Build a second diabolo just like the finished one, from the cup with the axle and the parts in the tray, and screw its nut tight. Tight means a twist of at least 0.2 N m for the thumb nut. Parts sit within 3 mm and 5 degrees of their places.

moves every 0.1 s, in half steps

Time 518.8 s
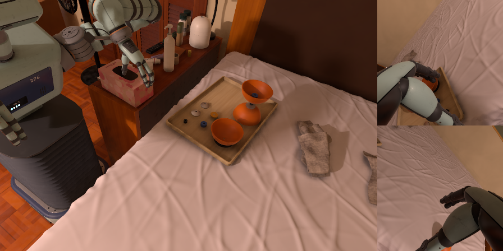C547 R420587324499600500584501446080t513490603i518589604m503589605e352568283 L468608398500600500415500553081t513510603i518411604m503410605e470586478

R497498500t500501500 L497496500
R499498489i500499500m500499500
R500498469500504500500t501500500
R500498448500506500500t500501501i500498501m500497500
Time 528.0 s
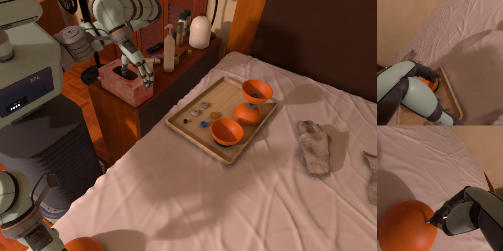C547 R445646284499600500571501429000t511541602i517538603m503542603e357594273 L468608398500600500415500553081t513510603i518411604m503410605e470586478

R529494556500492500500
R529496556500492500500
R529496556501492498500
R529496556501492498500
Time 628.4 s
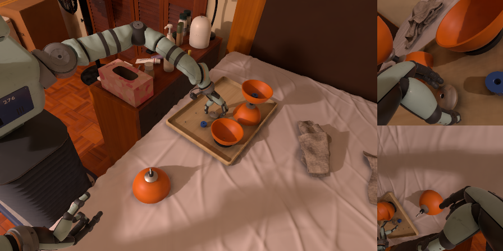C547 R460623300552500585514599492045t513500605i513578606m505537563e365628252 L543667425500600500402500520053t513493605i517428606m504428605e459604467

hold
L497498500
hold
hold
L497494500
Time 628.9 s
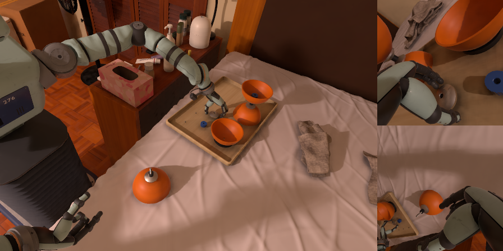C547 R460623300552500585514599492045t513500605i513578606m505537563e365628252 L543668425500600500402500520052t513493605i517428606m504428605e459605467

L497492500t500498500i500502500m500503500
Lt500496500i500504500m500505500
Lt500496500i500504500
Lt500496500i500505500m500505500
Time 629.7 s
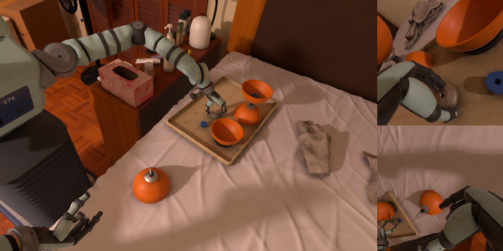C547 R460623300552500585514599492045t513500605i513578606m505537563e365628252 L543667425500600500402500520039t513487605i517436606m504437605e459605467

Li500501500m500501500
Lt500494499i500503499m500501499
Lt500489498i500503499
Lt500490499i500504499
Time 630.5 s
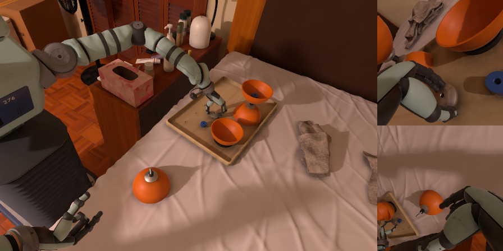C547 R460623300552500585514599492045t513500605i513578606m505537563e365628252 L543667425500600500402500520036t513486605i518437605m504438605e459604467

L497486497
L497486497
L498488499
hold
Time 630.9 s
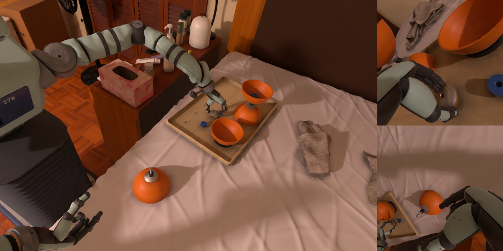C547 R460623300552499585514599492045t513500605i513578606m505537563e365628252 L543665425500600500402500520036t513486605i518437605m504438605e459604467

hold
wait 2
Rt500498500i501504500m500501510
Rt500494499i503507499m499510527
Rt500491499i504509499m498535540
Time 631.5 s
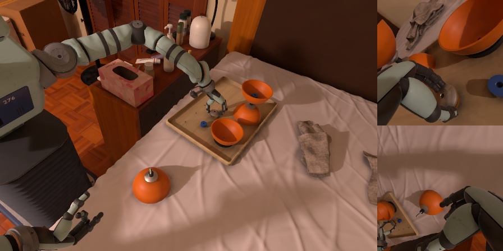C547 R460623300552500585514599492052t513497604i515583606m504539580e365628252 L543665425500600500402500520036t513486605i518437605m504438605e459604467

Rt500491499i504507499m499546534
Rm500540517
Rm500522503 Lt501491499m500503500
Rm500513499
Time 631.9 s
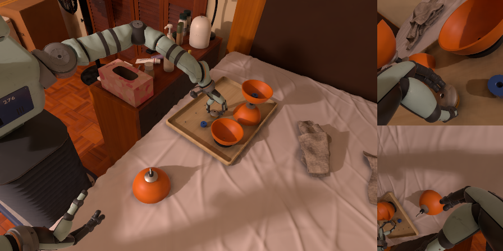C547 R460623300552500585514599492080t513490603i518587605m504583606e365628252 L543665425500600500402500520036t513486605i518437605m504438605e459604467

hold
hold
hold
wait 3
R497498500502500501500 L493482502
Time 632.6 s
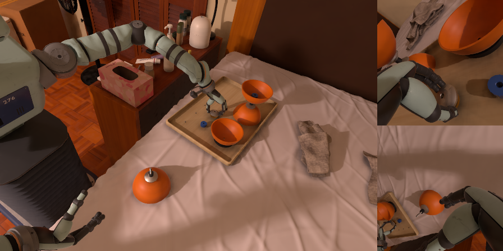C547 R460623300552500585514599492080t513489603i518587605m504590605e365628252 L543665425500600500402500520036t513486605i518437605m504438605e459604467

R497498503t500501500m500499500 L489466504500502500500
R498496506504500501500 L483450501500504500500
R498496506507500504500t500501501i500501500m500498500 L480440499500504500500
R499498507506500505500 L477442493500508500500
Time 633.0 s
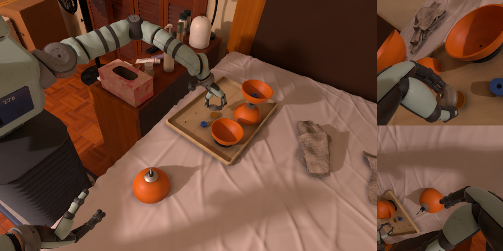C547 R460622301552498585512599495080t513490603i518587605m504589605e366628252 L540656425500600500403500523036t513486605i518437605m504438605e456599470

R501498508506500505500t500502501i500499500m500498500 L470448485500512500500
R499498510508500506500i500499500 L464454475500514500500
R498498512509500505500i500499500 L458460467500516500500
R498498512507500504500m500499500 L451466456499516502500
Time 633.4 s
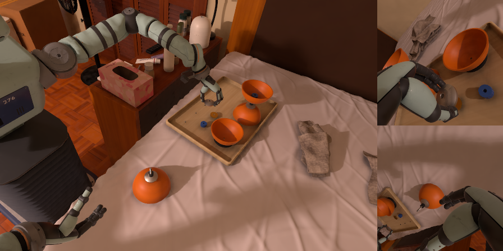C547 R460623303552495585508600501080t513492604i518586605m504587605e367629253 L533646420501600501406500533036t513486605i518437605m504438605e452594472

R498496512506500505500i500499501 L444470445499516502500
R499498510508500506500t500501500m500498500 L444472437500516500500
R499498510509500505500t500502500i500498500m500498500 L440474431500516500500
R498498509507500504500t500505501i500496501 L439474427499518502500
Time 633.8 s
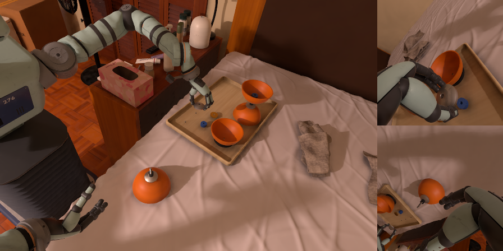C547 R461623306552492585504600507079t513493604i518585605m504586605e369631254 L521641407501600501410501544036t513486605i518437605m504438605e451592473

R498498509506502505500t500502500i500499500m500498500 L439474427499518502500e516502485
R499498510508502506500 L440478431500516503500
R499496510509500505500 L448478435499516502500
R499498510509500505500i500499500m500499500 L455480441496514505500
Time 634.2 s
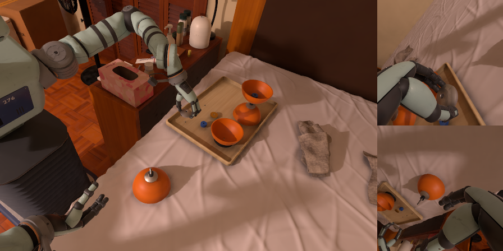C547 R461623308553490584499599513076t513496604i518584605m504584605e370632255 L509636391500600500417500555036t513486605i518437605m504438605e454593470

R498498512507500504500t499501500i500498500m500498500 L462478446494508508500
R498498512506500505500t500505501 L465478452488500514500
R499498510508500506500t500502500m500498500 L468478454484494518500
R499498510509500505500t500504500i500499500 L469480456483492523500
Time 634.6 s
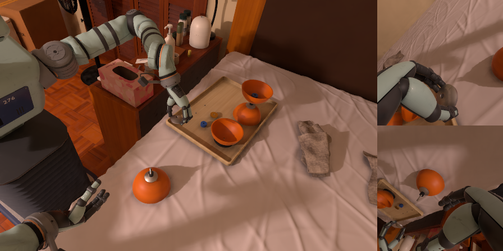C547 R461623310554487583495598518071t513498605i518582606m504582605e371633256 L501632380491599492417496556036t513486605i518437605m504438605e458594465

R499498510507500504500t500507501i500496501m500497501 L469482456483492523500
R499498510506500505500t500501500i500499500m500499500 L468482457483492520500
R498496509508500506500t500499500i500499500m500498500 L468482457482492521500
R497496510509500505500t500501500 L468482457482492521500
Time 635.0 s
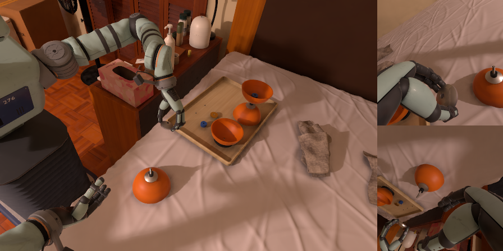C547 R462623312554484582491597524066t513501605i518580606m504580605e372634257 L494629370475594479415489552036t513486605i518437605m504438605e461595461

R499498510507500504500t500499500 L471484457482490521500
R499500510506500505500t500502500i500499500m500499500 L471484460483490523500
R498498512508500506500t500508500i500495500m500497500 L471482460483492523500
R498498512509500505500t500498500i500500499m500499500 L471482460483492520500
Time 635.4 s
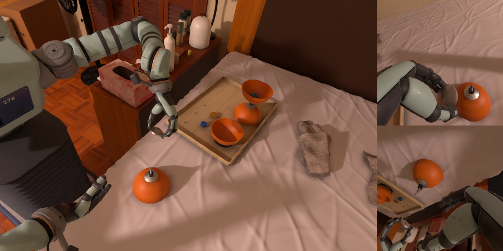C547 R462623315555482581487595530063t513503605i518579606m504579605e373636258 L487626360461585465414481548036t513486605i518437605m504438605e464597457

R499498510507500504500t500505500i500496500m500497500 L470486461483490520500
R499496510506500505500t500496499i500500499m500499500 L471486463482490521500
R500496513508500506500t500499499i500499500 L474486462482492521500
R500496513509500505500t500501500i500497500m500498500 L474488462482492521500
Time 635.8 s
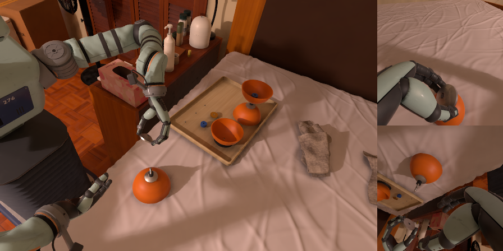C547 R462623317556480580483592535061t513503605i518576605m504577605e375638260 L481623350452573451415473545036t513486605i518437605m504438605e466598454

R499498510507500504500t499500500i500499500m500499500 L474490462482492521500
R499498510507500504500 L476490464483492520500
R499498510508500506500t500499500i500499500 L476490467485490521500
R499498510508500506500t500500499i500499500m500499500 L476492469483490523500
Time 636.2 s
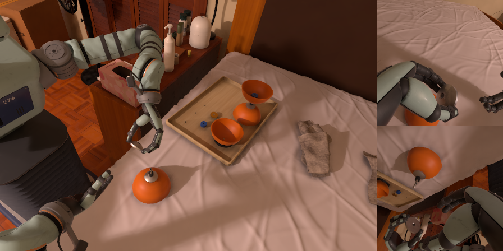C547 R463623319557477579479589541059t512504605i518575605m504576605e376639261 L476620342445557440417464543036t513486605i518437605m504438605e468601451

R498498512507500504500t500501500m500498500 L478492471482492521500
R498498512507500504500t500504500i500496500 L478494471482492521500
R499498510508500506500t500501500i500499500m500498500 L479494472483490520500
R499498507506500505500t500501500 L479494475484492518500
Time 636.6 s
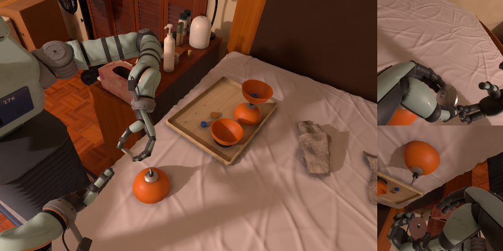C547 R463623322558475578476585546055t513506605i518572605m504574605e377641263 L471619335441539429420457542036t513486605i518437605m504438605e469604449

R499496507505500504500 L481494479486494517500e505508488
R499496507506500502500 L485496484490494512500
R498496506504500501500 L488496490492496509500
R497498503 L494498495
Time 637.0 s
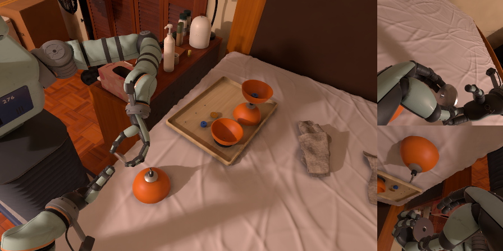C547 R463623323559473577474583549055t513506604i518573605m504573605e377642264 L468618331441527424423452543036t513486605i518437605m504438605e470605448

hold
hold
R496496502
hold
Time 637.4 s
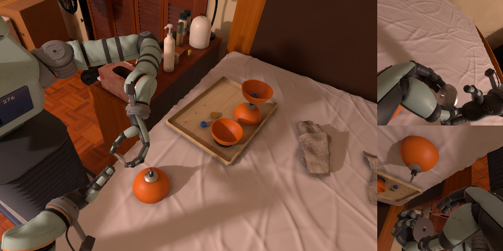C547 R463623323559473577474583549055t513506604i518573605m504573605e377642264 L469618331441526424424452543036t513486605i518437605m504438605e470605448

R499494502
R500492503499500502500
R503488505497500503500
R503486505496498502500
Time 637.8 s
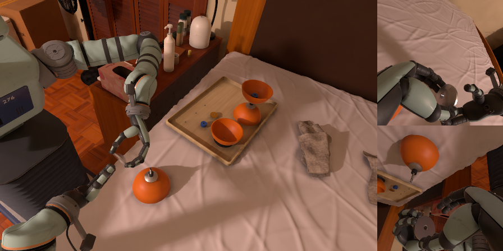C547 R464622324559475577473583548055t513506604i518573605m504573605e378641264 L469618331441526424424452543036t513486605i518437605m504438605e470605448

R504486508
R505488510497500500500
R508490509499500502500
R508492512
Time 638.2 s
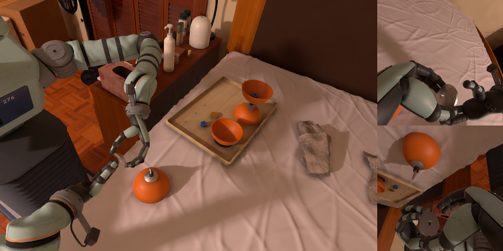C547 R466620326558476578472584547055t513506604i518573605m504573605e381638265 L469618331441526424424452543036t513486605i518437605m504438605e470605448

R507494514
R505494512
R502494510
R499496507
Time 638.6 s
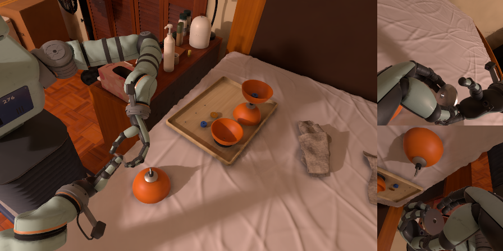C547 R468620328558476578471584547055t513506604i518573605m504573605e383638266 L469618331441526424424452543036t513486605i518437605m504438605e470605448

R499496504
hold
hold
R498498499
R500500500 Lm500504499
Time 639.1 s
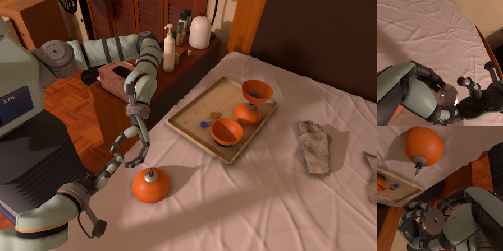C547 R468620329558476578472584547055t513506604i518573605m504573605e383638266 L469618331441526424424452543036t513486605i518437605m504438605e470605448

R500500500
hold
hold
Rt500503500i500497500m500497500
Rt500505500i500494500m500495500
